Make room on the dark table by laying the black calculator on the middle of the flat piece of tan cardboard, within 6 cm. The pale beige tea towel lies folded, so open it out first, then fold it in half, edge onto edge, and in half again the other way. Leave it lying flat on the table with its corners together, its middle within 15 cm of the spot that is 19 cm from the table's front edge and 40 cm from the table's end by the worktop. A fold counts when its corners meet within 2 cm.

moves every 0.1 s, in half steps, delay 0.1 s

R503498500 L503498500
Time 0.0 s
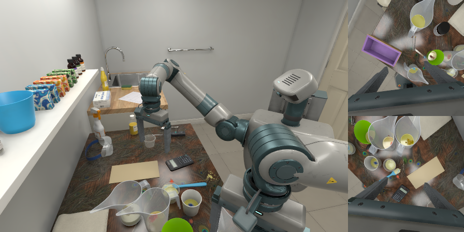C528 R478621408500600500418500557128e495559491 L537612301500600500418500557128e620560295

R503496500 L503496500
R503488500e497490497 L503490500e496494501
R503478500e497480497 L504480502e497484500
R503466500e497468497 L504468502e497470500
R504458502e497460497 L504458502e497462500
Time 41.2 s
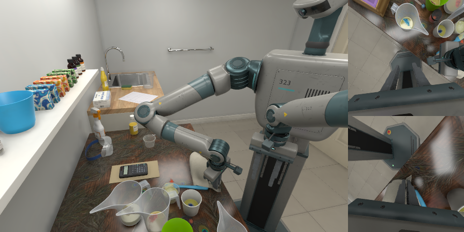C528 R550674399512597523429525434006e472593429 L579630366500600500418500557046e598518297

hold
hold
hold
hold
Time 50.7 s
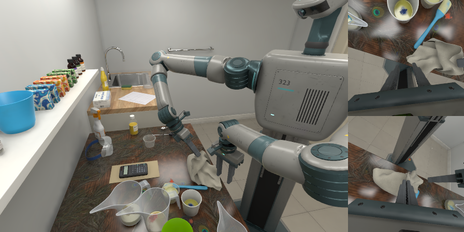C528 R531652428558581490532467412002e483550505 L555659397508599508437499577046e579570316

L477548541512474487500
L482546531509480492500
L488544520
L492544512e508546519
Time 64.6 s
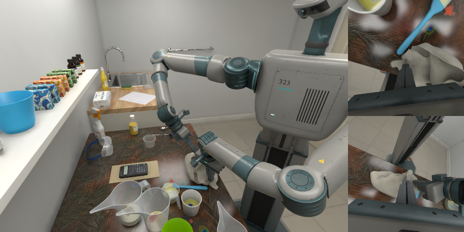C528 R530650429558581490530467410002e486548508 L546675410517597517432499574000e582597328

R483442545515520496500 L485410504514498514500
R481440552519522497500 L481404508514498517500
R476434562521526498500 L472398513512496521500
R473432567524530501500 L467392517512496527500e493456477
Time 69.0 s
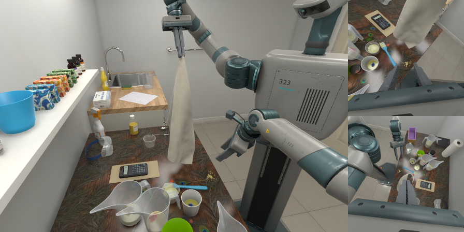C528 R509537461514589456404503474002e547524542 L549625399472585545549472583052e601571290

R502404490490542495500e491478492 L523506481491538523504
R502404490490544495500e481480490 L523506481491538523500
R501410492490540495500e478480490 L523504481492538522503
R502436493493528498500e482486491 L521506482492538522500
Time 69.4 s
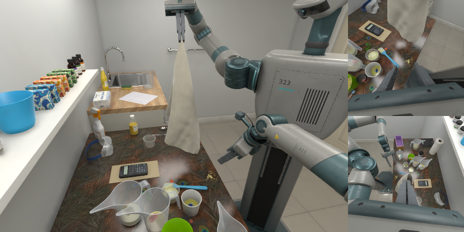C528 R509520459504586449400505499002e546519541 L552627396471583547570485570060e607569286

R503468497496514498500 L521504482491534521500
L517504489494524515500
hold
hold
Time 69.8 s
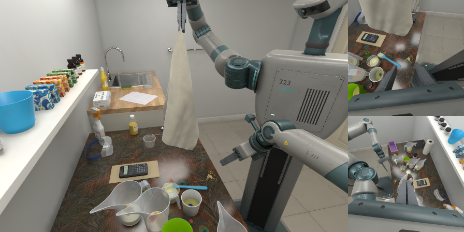C528 R509510458498584446401507515002e544517539 L556628392471582549585499552063e611567282

hold
hold
L503498500
hold
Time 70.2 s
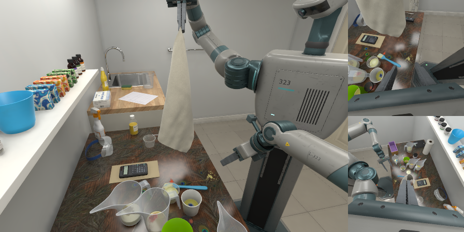C528 R508510459498584446401507515002e544517539 L556628392471582550586500551063e612567282

hold
hold
hold
hold
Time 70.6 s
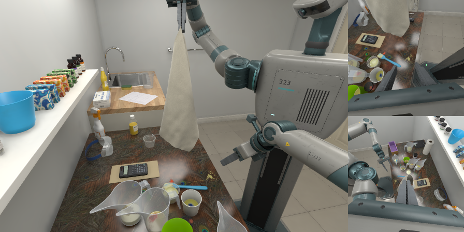C528 R508510458498584446401507515002e544517539 L556628392471582550586500551063e612567282

hold
hold
hold
hold
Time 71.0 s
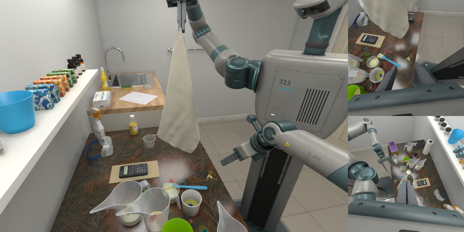C528 R508510458498584446401507515002e544517539 L556628392471582550586500551063e612567282

hold
hold
hold
hold
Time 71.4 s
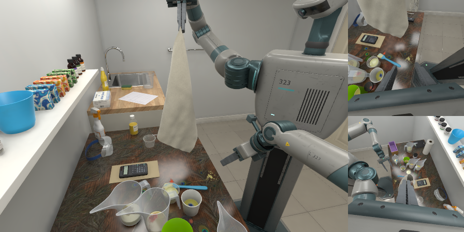C528 R508510458498584446401507515002e544517539 L556628392471582550586500551063e612567282

hold
hold
hold
hold
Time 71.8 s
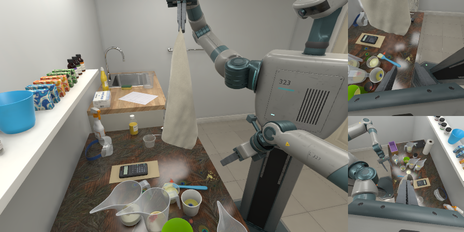C528 R508510458498584446401507515002e544517539 L556628392471582550586500551063e612567282

hold
hold
hold
hold
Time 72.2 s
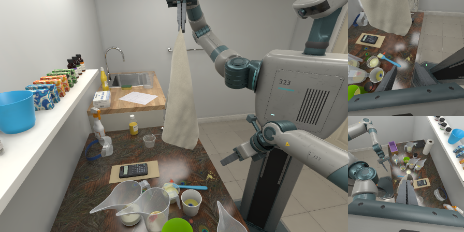C528 R508510458498584446401507515002e544517539 L556628392471582550586500551063e612567282

hold
hold
hold
hold
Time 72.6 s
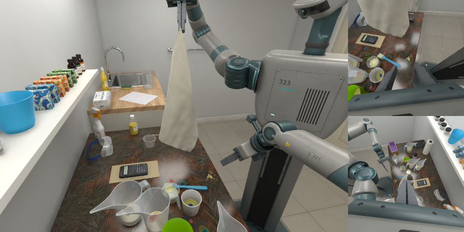C528 R508510458498584446401507515002e544517539 L556628392471582550586500551063e612567282

hold
hold
hold
hold
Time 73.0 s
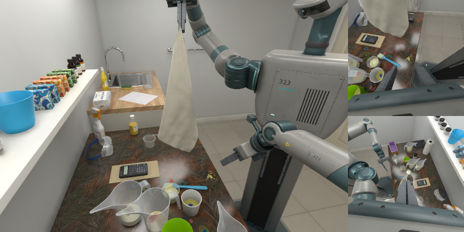C528 R508510458498584446401507515002e544517539 L556628392471582550586500551063e612567282

hold
hold
hold
hold
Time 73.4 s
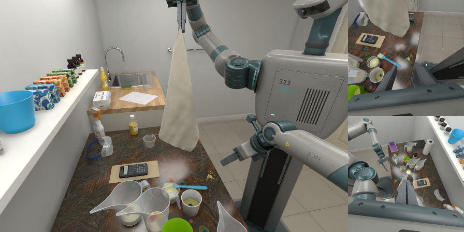C528 R508510458498584446401507515002e544517539 L556628392471582550586500551063e612567282

hold
hold
hold
hold
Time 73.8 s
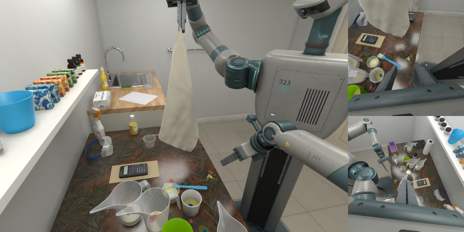C528 R508510458498584446401507515002e544517539 L556628392471582550586500551063e612567282

hold
hold
hold
hold
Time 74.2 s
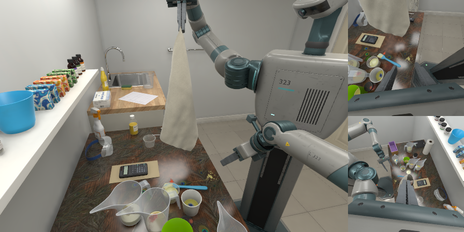C528 R508510458498584446401507515002e544517539 L556628392471582550586500551063e612567282

hold
hold
hold
hold
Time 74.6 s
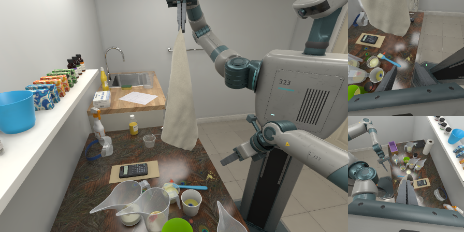C528 R508510458498584446401507515002e544517539 L556628392471582550586500551063e612567282

hold
hold
hold
hold
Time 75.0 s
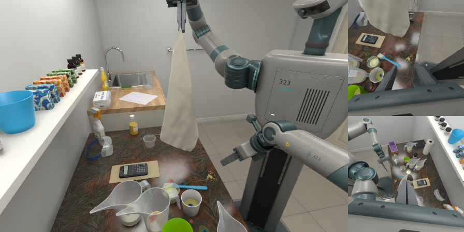C528 R508510458498584446401507515002e544517539 L556628392471582550586500551063e612567282

hold
hold
hold
hold
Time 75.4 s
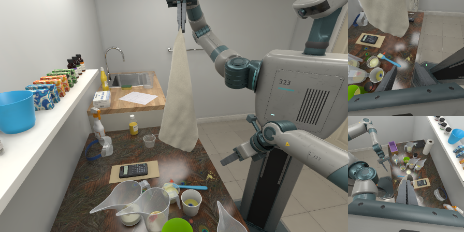C528 R508510458498584446401507515002e544517539 L556628392471582550586500551063e612567282

hold
hold
hold
hold
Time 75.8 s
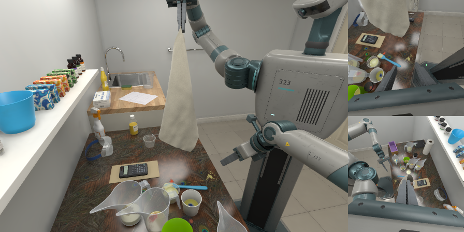C528 R508510458498584446401507515002e544517539 L556628392471582550586500551063e612567282

hold
hold
hold
hold
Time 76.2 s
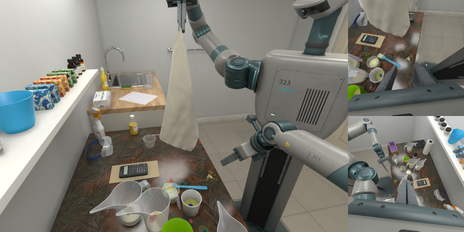C528 R508510458498584446401507515002e544517539 L556628392471582550586500551063e612567282

hold
hold
hold
hold
hold
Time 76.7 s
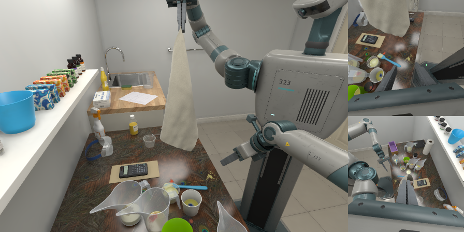C528 R508510458498584446401507515002e544517539 L556628392471582550586500551063e612567282

hold
hold
hold
hold
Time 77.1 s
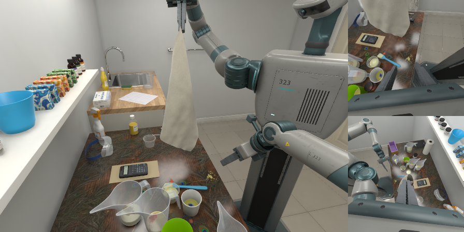C528 R508510458498584446401507515002e544517539 L556628392471582550586500551063e612567282

hold
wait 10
R504498492498510501500 L489462509504500505500
R501498483497520500500e507500502 L476424518508500506500
R501496476497528500500e496504501 L465392527513500510500
